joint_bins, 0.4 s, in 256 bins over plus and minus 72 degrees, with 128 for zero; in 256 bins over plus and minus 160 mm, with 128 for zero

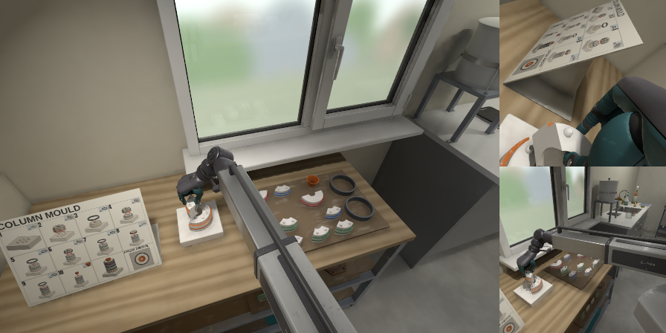R joints -47 87 258 42 -77 -83, 474 646 168, -3 10 -99, -54 84 10, 5, tips 16 28 121, 16 63 122, 7 32 70, -8 28 64, -17 31 57. Torso joints 717. Base. Camera 30 207 883, 68 29 -68, 40 -92 0

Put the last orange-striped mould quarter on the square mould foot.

125 127 154 131 120 117 0 128 128 128 128 128 128 128 128 128 128 128 128 128 128 128 128 128 128 128
